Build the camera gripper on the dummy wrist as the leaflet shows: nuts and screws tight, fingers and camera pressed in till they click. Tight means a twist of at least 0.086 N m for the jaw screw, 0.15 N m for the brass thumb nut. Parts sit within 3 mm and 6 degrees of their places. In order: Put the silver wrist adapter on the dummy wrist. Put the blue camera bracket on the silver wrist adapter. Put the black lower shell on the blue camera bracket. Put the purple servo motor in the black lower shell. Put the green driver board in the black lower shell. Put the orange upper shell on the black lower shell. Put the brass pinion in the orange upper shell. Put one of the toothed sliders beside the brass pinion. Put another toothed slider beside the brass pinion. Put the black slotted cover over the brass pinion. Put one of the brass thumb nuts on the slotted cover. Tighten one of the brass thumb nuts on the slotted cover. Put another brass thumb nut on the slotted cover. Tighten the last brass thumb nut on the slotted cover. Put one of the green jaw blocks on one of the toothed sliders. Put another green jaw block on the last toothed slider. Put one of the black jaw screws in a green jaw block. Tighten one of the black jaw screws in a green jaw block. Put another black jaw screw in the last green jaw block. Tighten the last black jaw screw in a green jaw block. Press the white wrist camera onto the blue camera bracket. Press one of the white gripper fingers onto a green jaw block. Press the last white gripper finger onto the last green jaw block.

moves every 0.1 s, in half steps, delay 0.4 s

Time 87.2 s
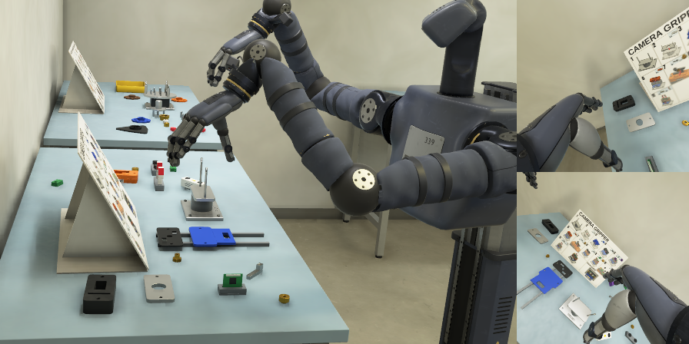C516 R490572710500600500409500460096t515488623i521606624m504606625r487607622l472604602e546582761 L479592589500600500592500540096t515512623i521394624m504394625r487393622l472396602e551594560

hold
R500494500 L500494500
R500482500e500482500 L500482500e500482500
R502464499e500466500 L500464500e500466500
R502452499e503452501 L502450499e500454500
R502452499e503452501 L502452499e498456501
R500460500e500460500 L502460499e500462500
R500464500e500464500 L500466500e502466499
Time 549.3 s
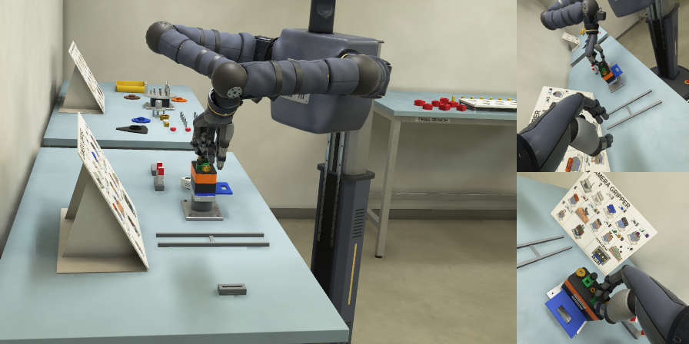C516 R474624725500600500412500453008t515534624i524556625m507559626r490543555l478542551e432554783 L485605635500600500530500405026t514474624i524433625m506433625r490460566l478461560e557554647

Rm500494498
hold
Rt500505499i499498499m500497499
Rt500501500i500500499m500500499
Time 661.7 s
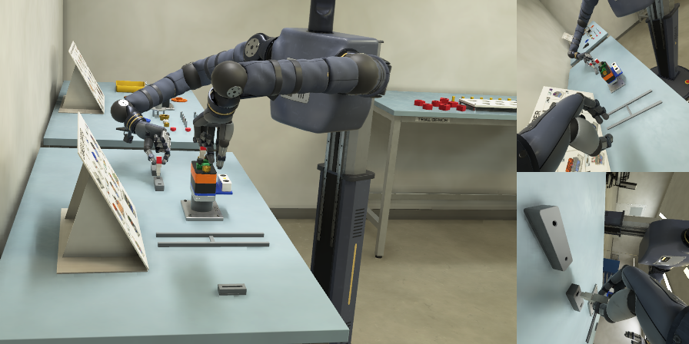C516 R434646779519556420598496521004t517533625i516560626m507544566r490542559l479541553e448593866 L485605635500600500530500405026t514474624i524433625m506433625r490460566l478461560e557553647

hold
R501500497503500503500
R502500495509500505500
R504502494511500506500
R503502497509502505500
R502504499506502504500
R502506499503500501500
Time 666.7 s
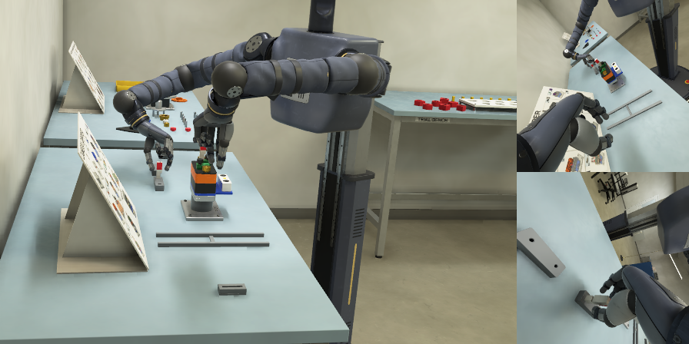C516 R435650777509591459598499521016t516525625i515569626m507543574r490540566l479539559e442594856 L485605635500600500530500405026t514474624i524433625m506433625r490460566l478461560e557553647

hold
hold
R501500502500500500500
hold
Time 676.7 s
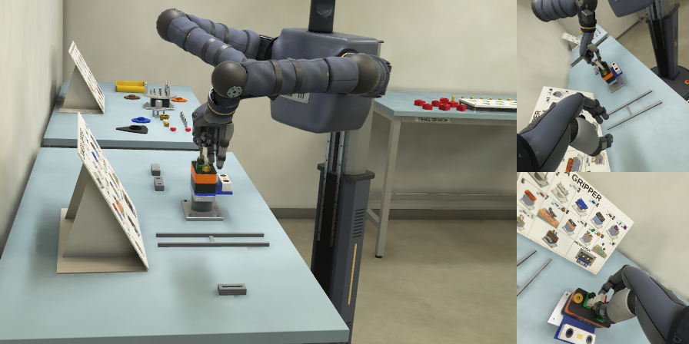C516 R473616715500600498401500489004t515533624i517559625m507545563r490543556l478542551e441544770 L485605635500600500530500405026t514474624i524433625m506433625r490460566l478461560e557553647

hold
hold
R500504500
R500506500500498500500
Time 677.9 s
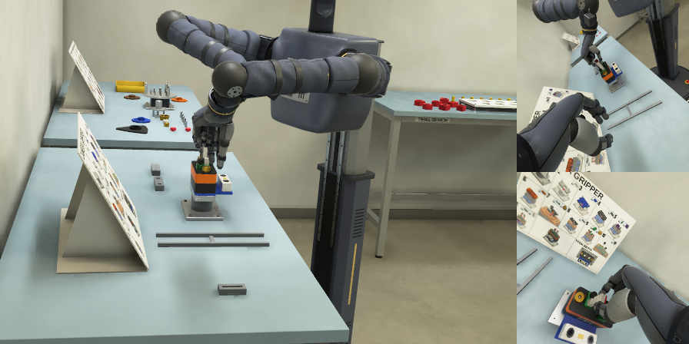C516 R473618715500600498401500488004t515533625i516559625m507545563r490543556l478542551e441545770 L485604635500600500530500405026t514474624i524433625m506433625r490460566l478461560e557553647

hold
R497502499
R497500499
R498498501
R498496501
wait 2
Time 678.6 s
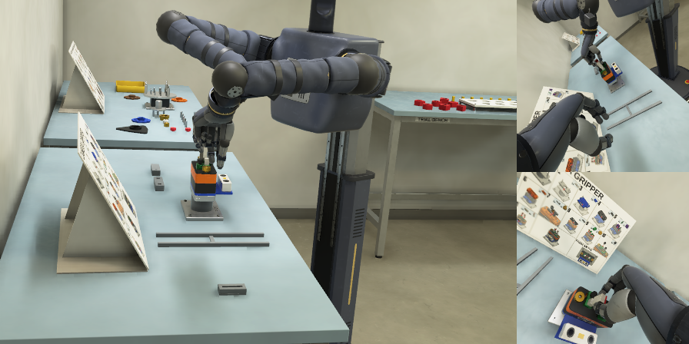C516 R473618715500600498401500488004t515533625i516559624m507545563r490543556l478542551e441546769 L485605635500600500530500405026t514474624i524433625m506433625r490460566l478461560e557553647

hold
hold
hold
R500502500t500508498i501493498
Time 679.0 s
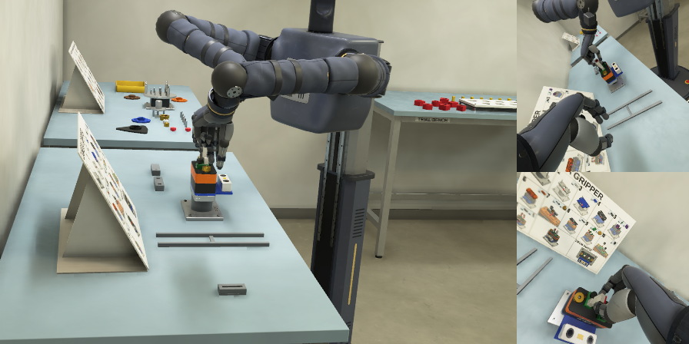C516 R473617715500600498401500488004t516533625i516559625m507545563r490543556l478542551e441545770 L485605635500600500530500405026t514474624i524433625m506433625r490460566l478461560e557553647

R500504500t500501500i500499500
Rt500498500i500501500
Rt501497500i500503500
Rt501497500i500504500
Rt500497500
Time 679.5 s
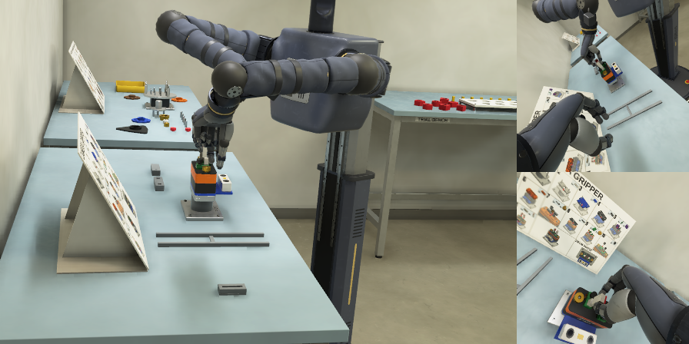C516 R473618715500600498401500488004t515533625i516559625m507545563r490543556l478542551e441545770 L485605635500600500530500405026t514474624i524433625m506433625r490460566l478461560e557553647

Rt500497500m500500502r500499501l500499501
Ri499502500r500500503l500500503
R501498502m500499504r500499504l500499503
R500486500i500502500m499499507r500497505l501497504
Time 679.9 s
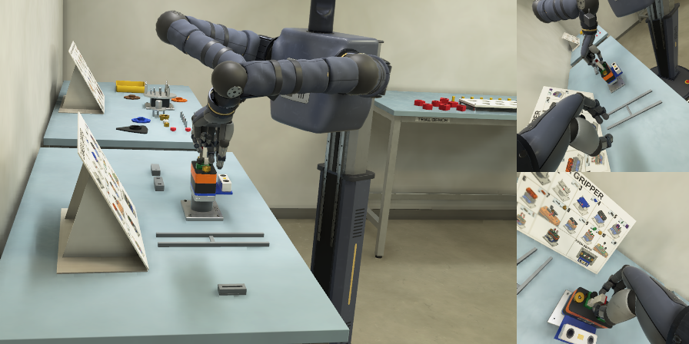C516 R473618715500600498401500488009t516529625i516563625m507545563r490543556l478542551e441546770 L485605635500600500530500405026t514474624i524433625m506433625r490460566l478461560e557553647

R500472500m499499504r500498506l501498505
R500462500l500500503
R501454502m500500502r500501503l500501503
R500434500r500500502l500500502e504458515
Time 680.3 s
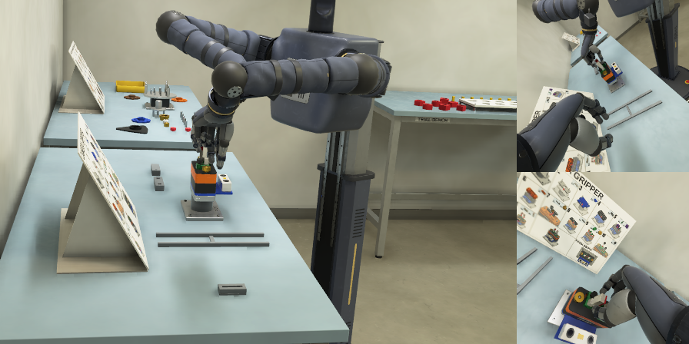C516 R473618715500600498401500488013t516527625i515565625m507544566r490542559l478541554e441546770 L485605635500600500530500405026t514474624i524433625m506433625r490460566l478461560e557553647

R500416500e515432520
R500418500m500500502e520424522
R503432501t499500499m500500502e517444519
R503460501m500500502
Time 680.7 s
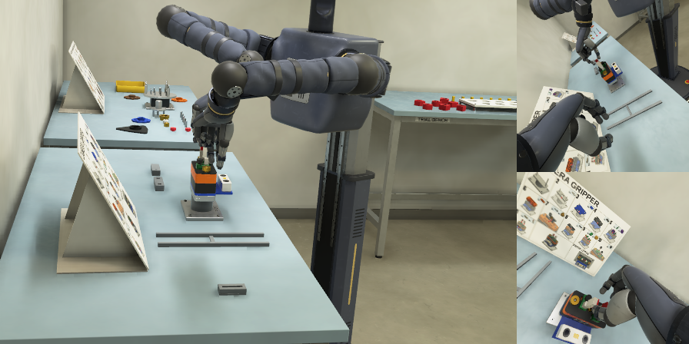C516 R473609715500600498401500488013t516527625i516566625m506543570r490541565l478540558e441542771 L485605635500600500530500405026t514474624i524433625m506433625r490460566l478461560e557553647

Rm500500502
R497500499
hold
hold
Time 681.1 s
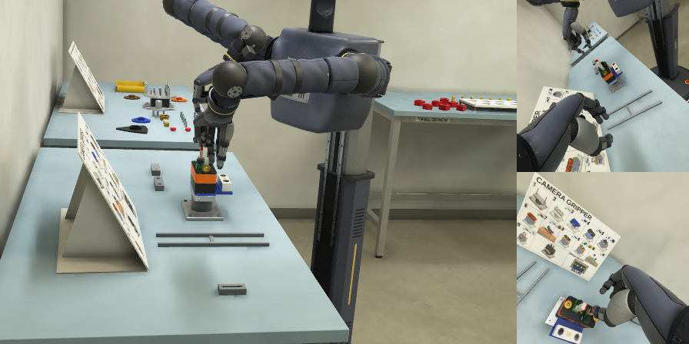C516 R473593715500600498401500488013t515527624i516566625m506543572r490540566l478539559e444528776 L485605635500600500530500405026t514474624i524433625m506433625r490460566l478461560e557553647

hold
hold
hold
hold
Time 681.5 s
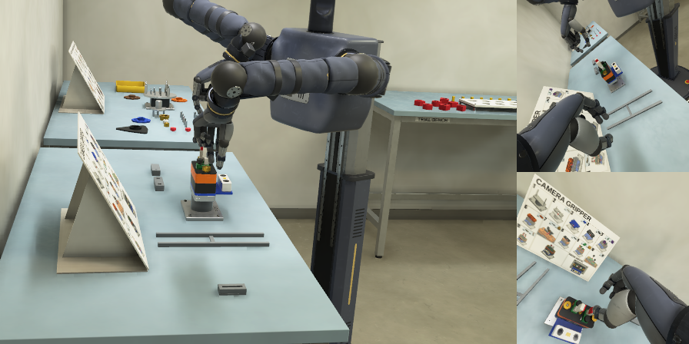C516 R473592715500600498401500488013t515527624i516566625m506543574r490540566l478539559e444527776 L485605635500600500530500405026t514474624i524433625m506433625r490460566l478461560e557553647

hold
hold
hold
hold
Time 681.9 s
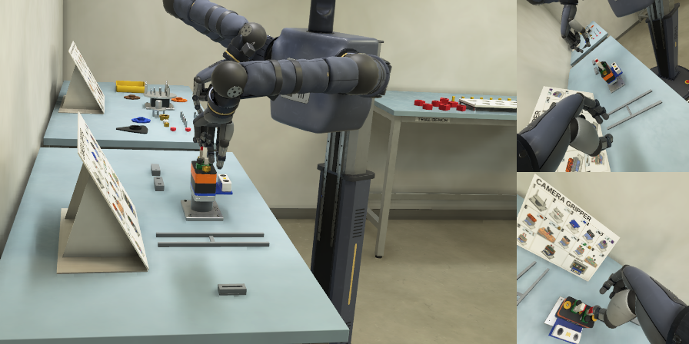C516 R473592715500600498401500488013t515527624i516566625m506543574r490540566l478539559e444527776 L485605635500600500530500405026t514474624i524433625m506433625r490460566l478461560e557553647

hold
hold
hold
hold
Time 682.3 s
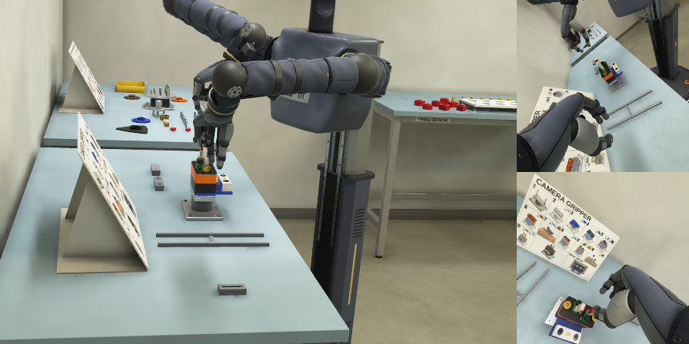C516 R473592715500600498401500488013t515527624i516566625m506543574r490540566l478539559e444527776 L485605635500600500530500405026t514474624i524433625m506433625r490460566l478461560e557553647

done
